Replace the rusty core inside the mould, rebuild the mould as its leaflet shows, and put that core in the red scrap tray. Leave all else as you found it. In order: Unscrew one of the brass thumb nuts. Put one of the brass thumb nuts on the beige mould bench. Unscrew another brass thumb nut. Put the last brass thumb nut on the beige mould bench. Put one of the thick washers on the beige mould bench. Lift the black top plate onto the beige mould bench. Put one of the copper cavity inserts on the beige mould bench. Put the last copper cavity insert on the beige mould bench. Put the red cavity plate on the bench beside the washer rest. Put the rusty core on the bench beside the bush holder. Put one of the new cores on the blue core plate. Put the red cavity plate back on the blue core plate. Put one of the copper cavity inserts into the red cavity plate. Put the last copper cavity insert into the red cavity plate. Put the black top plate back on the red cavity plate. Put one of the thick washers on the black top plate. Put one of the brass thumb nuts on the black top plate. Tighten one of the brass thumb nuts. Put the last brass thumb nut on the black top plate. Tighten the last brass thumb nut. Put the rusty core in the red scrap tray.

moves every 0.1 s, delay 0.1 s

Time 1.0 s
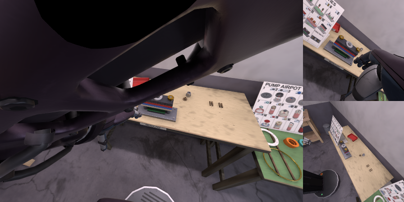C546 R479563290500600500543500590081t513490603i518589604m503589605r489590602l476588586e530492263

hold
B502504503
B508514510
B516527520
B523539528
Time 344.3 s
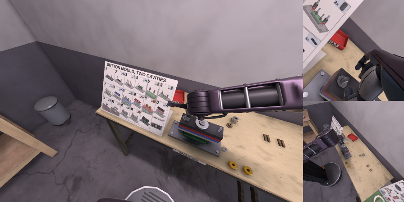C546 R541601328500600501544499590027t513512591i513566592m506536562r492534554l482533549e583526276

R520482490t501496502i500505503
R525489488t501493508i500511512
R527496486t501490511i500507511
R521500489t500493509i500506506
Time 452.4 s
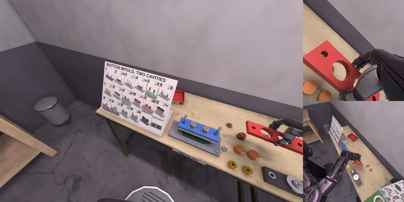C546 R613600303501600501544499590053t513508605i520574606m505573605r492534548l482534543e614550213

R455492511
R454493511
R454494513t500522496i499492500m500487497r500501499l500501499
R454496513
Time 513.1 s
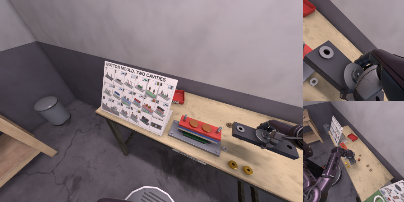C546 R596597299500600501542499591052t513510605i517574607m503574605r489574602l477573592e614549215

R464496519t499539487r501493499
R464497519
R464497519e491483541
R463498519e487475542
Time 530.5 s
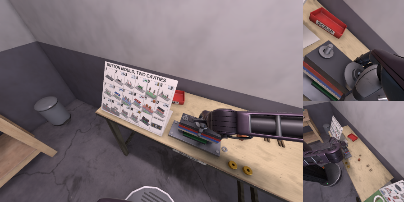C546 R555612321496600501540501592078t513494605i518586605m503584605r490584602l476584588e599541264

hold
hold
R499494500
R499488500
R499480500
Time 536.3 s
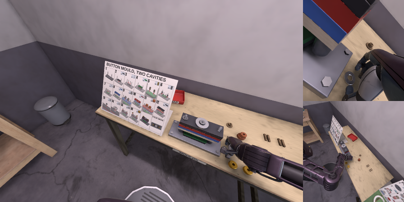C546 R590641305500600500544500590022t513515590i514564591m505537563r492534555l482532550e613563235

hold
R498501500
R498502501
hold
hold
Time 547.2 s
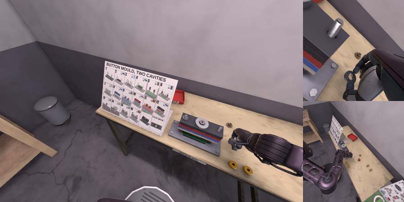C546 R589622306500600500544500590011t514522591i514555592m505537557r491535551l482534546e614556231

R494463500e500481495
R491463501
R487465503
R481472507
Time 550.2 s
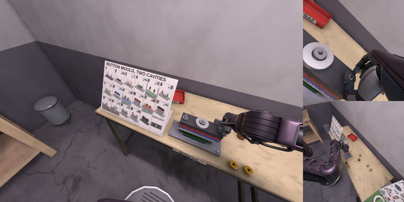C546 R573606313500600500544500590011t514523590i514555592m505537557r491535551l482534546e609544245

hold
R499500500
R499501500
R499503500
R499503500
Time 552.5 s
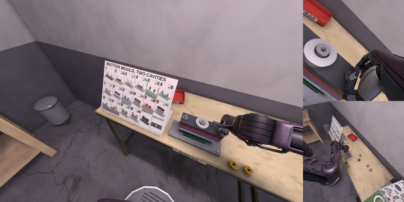C546 R573609313500600500544500590011t514522591i514555592m505537557r491535551l482534546e609546246

Ri500499500
Rt500499500i500501500
Rt500497500i500503500
Rt499495500i499506500
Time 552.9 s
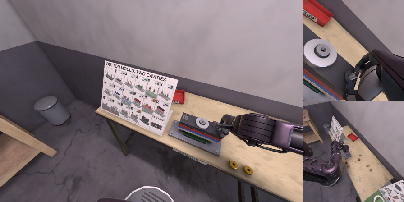C546 R573609313500600500544500590011t514522591i514555592m505537557r491535551l482534546e609546246

Rt499494500i499508500m500500502r500500502l500500501
Rm500500504l500499503
Rm500500504l500499503
Rr500500502
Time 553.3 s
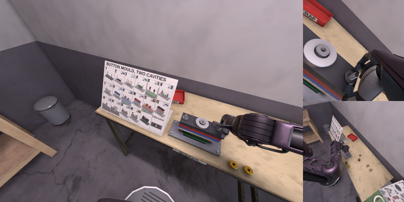C546 R573609313500600500544500590021t513516591i514563592m505537559r491535552l482533547e609546246

Rl500500501
Rm500500501l500500501
Rr500500501
hold
Rr500499501
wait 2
R499496499e500494500
R498490499
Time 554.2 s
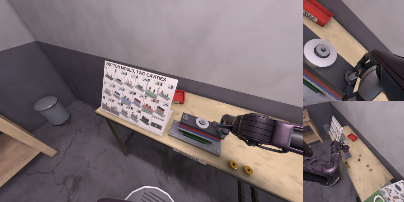C546 R573609313500600500544500590023t513515591i513564592m505537562r491534555l482533550e609546246

R498483499
R499479498
R505477493
R512479485
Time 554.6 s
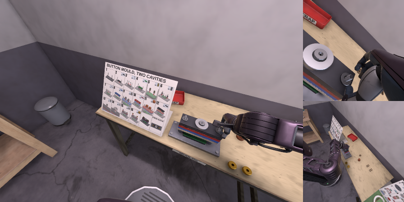C546 R573606312500600500544500590023t513515591i513564592m505537562r491534555l482533550e609544245

R520488475500499500500
R525498466500498500500
R526513462500497500500
R523525463500496499500
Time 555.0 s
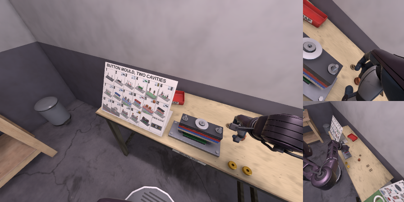C546 R579601304499600500543500590023t513515591i513564592m505537562r491534555l482533550e613544231

R517535469
R512539477500497500500
R508540484500497500500
R506539489500497500500
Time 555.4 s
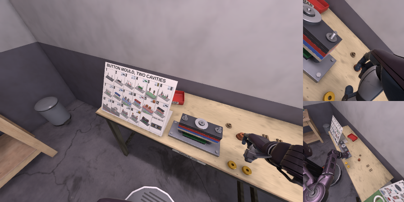C546 R587612292500600501539499592023t513515591i513564592m505537562r491534555l482533550e614553215

R504533493500498500500
R502528496499498500500
R500520498
R499515500500499500500
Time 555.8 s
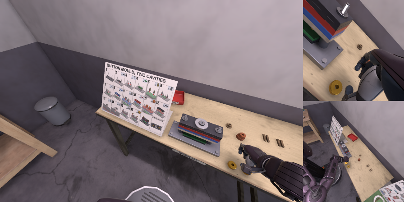C546 R589626289500600500536500593023t513515591i513564592m505537562r491534555l482533550e614558212

hold
R499503500
hold
hold
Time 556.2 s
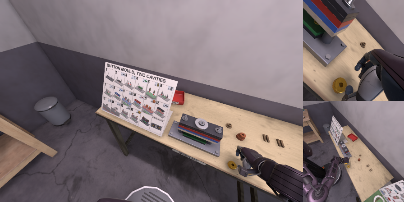C546 R589630289500600500535500594023t513515591i513564592m505537562r491534555l482533550e614559213

Rt500499501i500501502
Rt501496506i499506508
Rt502488512i499515512
Rt500480511i499519509
Rt500480506i500514504
Rt498487501i501509500
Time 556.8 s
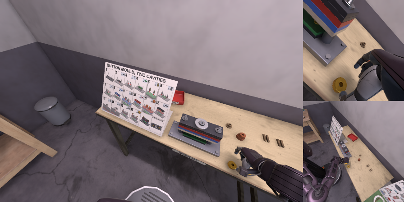C546 R589630289500600500535500594043t515503603i512580604m505537562r491534555l482533550e614559213

hold
hold
hold
R499502500t500504501i500496501
R499504499t500508502i500492502m500500498r500500499l501501499
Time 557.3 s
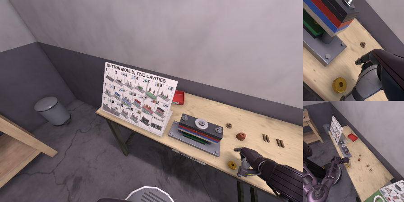C546 R589630289500600500535500594060t513490603i513589604m505537562r491534555l482533550e614559213

R499508499t500508501i500492501m500500501r500500501l501500500
R499510498t500511500i500489500m500500501r500500501
R499513498t500510500i500489500m500500501l500500501
R499514499t500510500i500490500
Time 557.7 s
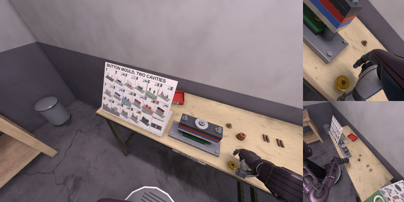C546 R589633288500600500535500594042t513502605i513576605m505537563r491534556l483533550e614560214

R499514500t500504500i500495500e500508502
R500512500t500503500i500497500
R500509500
R499506500t500502500e499506498
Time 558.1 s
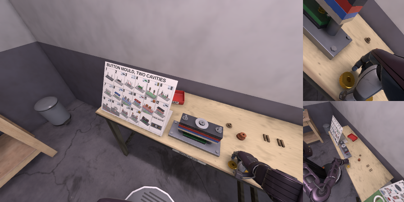C546 R589637288500600500535500594031t513509605i513568605m505537563r491534556l482533550e614562215

R499503500t500500499i500497500
Rt500505499i500492499m500500498r500500498l500500498
Rt500502500i500498500m500500499r500500499l500500499
Rt500501500i500503500m500500501l500500501
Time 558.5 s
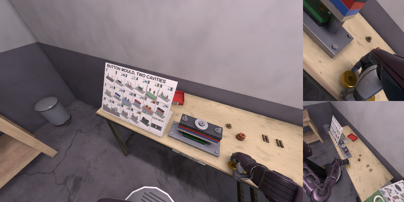C546 R589640288500600500535500594026t513512604i513563605m505537561r491534555l482533549e614565215

Rt500499500m500500501r500500501l500500501
Rt500505500i500495500
Ri500495500
Rt500505500i500495500
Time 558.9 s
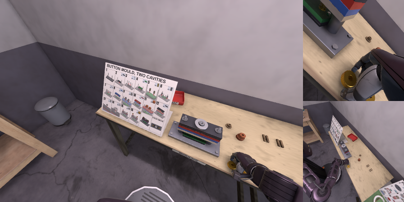C546 R589640288500600500535500594024t513514604i513563605m505537562r491534555l482533550e614565214

Rt500504500i500495500
Rt500504500
Rt500504500
Rt500502499i500497499
Rt500507499i501491498m500500499r500500499l500500499
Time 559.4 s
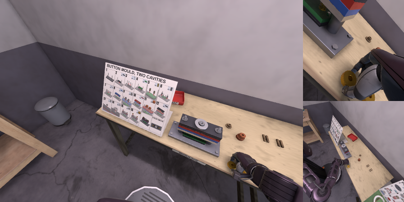C546 R589640288500600500535500594017t513518605i513560606m505537562r491534555l482533550e614565214

Rt501513497i502486496m500500497r500500497l501500498
Rt501515497i502485496
Rt501515496i501485496m500500497r500500498l501500498
Rm500500497r500500498l500500498
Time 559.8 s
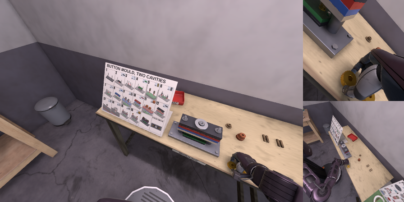C546 R589640288500600500535500594016t513519604i514558605m505537560r491534553l482533548e614565214

Rr500500498l500500498
Rm500500497r500500498l500500498
hold
R499499500m500500498r500500498l500501498
R499496500m500500498r500501498
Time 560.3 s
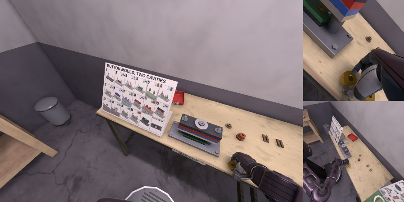C546 R589640288500600500535500594015t513520604i512558605m505537555r492534550l482533546e614565214

R499492500
R498488500
R498485501m500501499r500501499l500501499
R498480502500498500500
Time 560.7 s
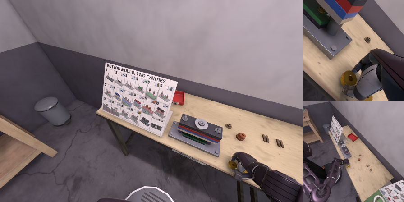C546 R589638288500600500535500594015t513520604i512558605m505537554r492535549l482534544e614564214

R498476502500495500500
R498472503500491500500
R497468504500489500500t500514497r500501499
R497464505500487500500
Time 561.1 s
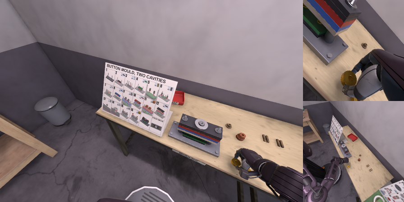C546 R589629288500600500529500596016t513520604i512558605m505538553r492535548l482535543e613561210

R496461506500485500500
R494459509500484500500
R491460512500484500500
R488463516500484500500
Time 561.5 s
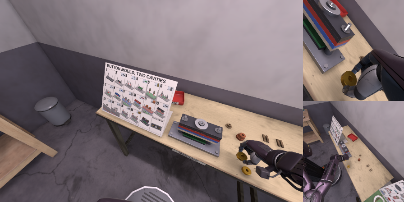C546 R587615291500600500511500599016t512519604i512558605m505538553r492536547l482535543e613557207

R485467519500484500500
R482472524500484500500e502484526
R480477527500485500500
R480485528500486500500
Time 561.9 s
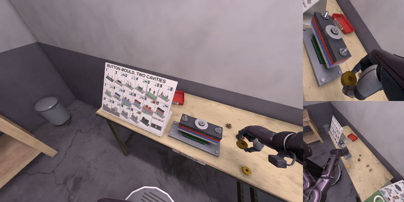C546 R582602298500600500489500599016t512519604i512558605m505538553r492536547l482535543e614552214

R480492526500487500500
R481497524500489500500
R483500521500492500500
R487503517
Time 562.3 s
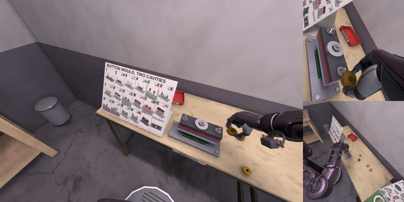C546 R575598308500600500472500596016t512519604i512558605m505538553r492536547l482535543e614548226

R491505513
R495506508
R497506504
R498504502
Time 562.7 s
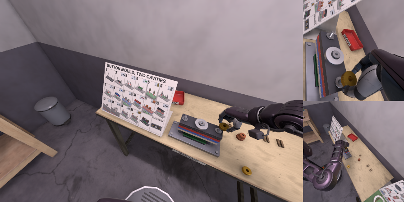C546 R571599313500600500469500595016t512519604i512558605m505538553r492536547l482535543e613548233

hold
hold
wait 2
R499501500
R499502500
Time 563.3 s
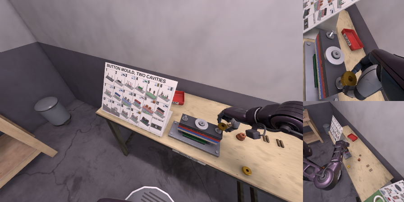C546 R571600314500600500469500595016t512519604i512558605m505538553r492536547l482535543e613548234

R499503500
R499503500
R499503500
R499502500
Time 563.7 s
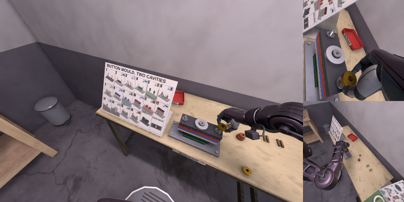C546 R571602314499600500469500595016t512519604i512558605m505538553r492536547l482535543e613549234

R499502500
R499503500
R498503500
R498502500
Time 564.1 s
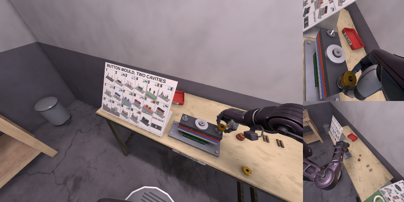C546 R571603314500600500469500595016t512519604i512558605m505538553r492536547l482535543e613549234

R499502500
R499502500
R499503500
hold
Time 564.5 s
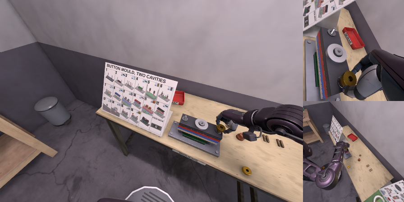C546 R571604314500600500469500595016t512519604i512557605m505538553r492536547l482535543e613550235

R499502500
R499502500
R499502500
R499499500
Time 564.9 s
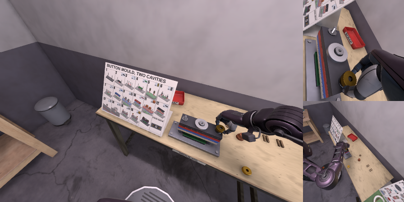C546 R571605314500600500469500595016t512519604i512557605m505538553r492536547l482535543e613550235

hold
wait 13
R499501500
R498501500
R498502500
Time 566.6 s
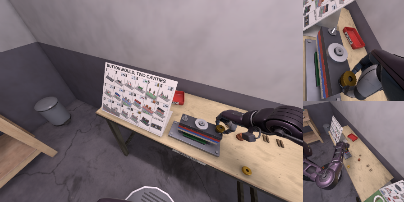C546 R571605314500600500469500595016t512519604i512557605m505538553r492536547l482535543e613550235

hold
R499499500
hold
hold
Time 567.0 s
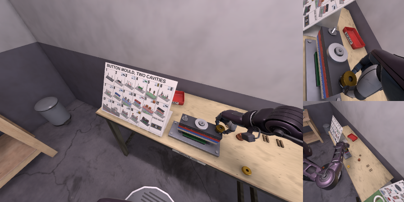C546 R571605314500600500469500595016t512519604i512557605m505538553r492536547l482535543e613550235

hold
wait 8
R499500500500512500500
R499500500500523500500
R499500500500531499500
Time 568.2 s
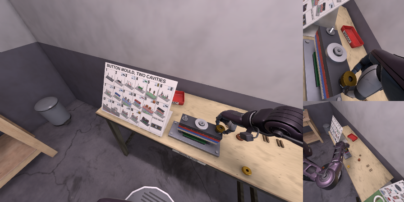C546 R571605314499600500477500597016t512519604i512557605m505538553r492536547l482535543e613550235

R498500500500532499500t502516496
R498501500500532500500
R498501500500532500500
R498501500500532500500e493492523
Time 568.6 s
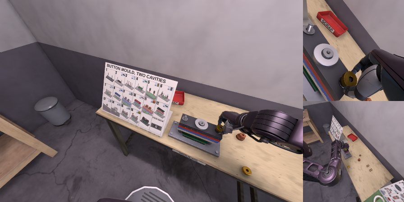C546 R572605314500600500519500598016t511519604i512557605m505538553r492536547l482535543e612551239

R498501500500532500500e490483526
R498501500500532500500e486474529
R498501500500532500500e481468532
R498501500499532500500t505515496i502486496e475460534
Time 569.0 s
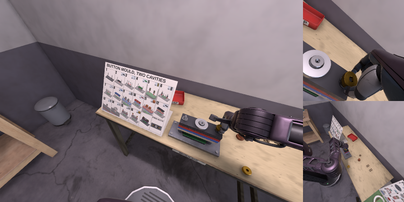C546 R572605314499600501557500582016t510519604i512557605m505538553r492536547l482535543e608546249

R499500500499532499500e469456534
R499500500499532499500e466459532
R499500500499532499500e465466529
R499500500499532500500e466473526
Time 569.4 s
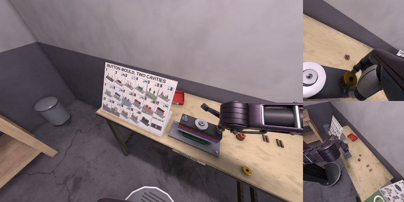C546 R572605313500600501586499552016t510519604i512558605m505538553r492536547l482535543e598531261

R498501500500533500500e465475524
R498501500500533500500e463476522
R498501500500533500500e461478520
R498500500499532501500e462482518
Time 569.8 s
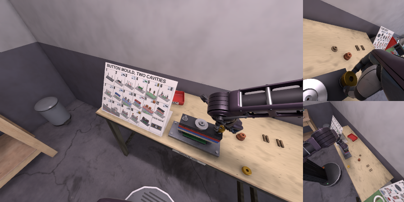C546 R572605312501600501599499512016t511520604i512558605m505538553r492536547l482535543e585521270

R499500501499532501500
R499500501500533500500
R499501500500531500500e491507511
R499501500500521500500t505515497i502486497
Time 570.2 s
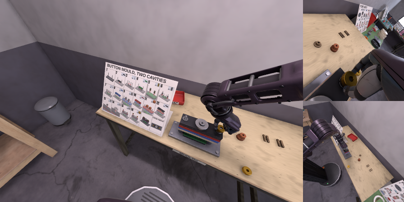C546 R572605312501600501595499470016t511520604i512558605m505538553r492536547l482535543e575517276

hold
hold
hold
R499501501
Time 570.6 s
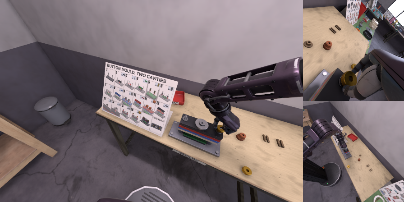C546 R572605311501600500591499458016t513519604i512558605m505538553r492536547l482535543e574518278

hold
hold
R499500500500500500500
hold
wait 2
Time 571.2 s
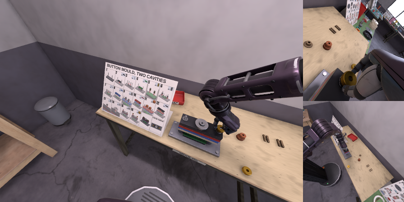C546 R572605311501600500591499458016t513519604i512558606m505538553r492536547l482535543e574518277

Rt501509498i501491498
Rt500502500i500498500
Rt500498500i500502500
Rt500496500i500504500
Rt500493500i500509500m500500501r500499501l500500501
Rt500493500m500499505r500500503l500499503
Rt500497500i500504500m500498506r500499503
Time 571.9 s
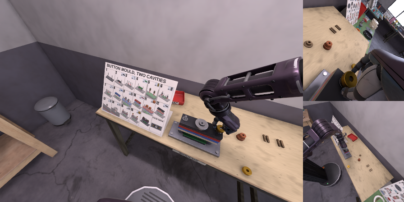C546 R572605311501600500591499458025t513513605i512565606m505538554r492536548l482535544e573518277

Rm500499506r500499506l501498503
R499499500500495500500m500500504l501499503
R499500500500482501500m500501503r500499504l501499502
R499500500500469501500i501500500
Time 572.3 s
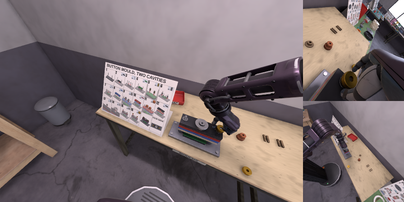C546 R572605311501600500592499462028t513512604i512567606m505536561r492534554l482533548e574518277

R499500500500462500500l500500502
R499499500500461500500
R499499500500461500500
R499500500500461500500
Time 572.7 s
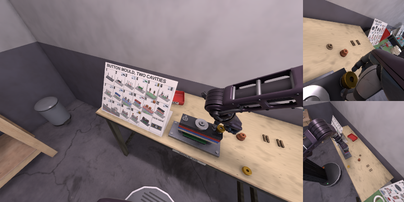C546 R572605312500600500600500510028t513512604i513567606m505537562r492534555l482533550e577515273

R499500499500461500500e526503478
R498500499500462500500e536513474
R498499499500462500500e544523469
R499500500501461500500e546530465
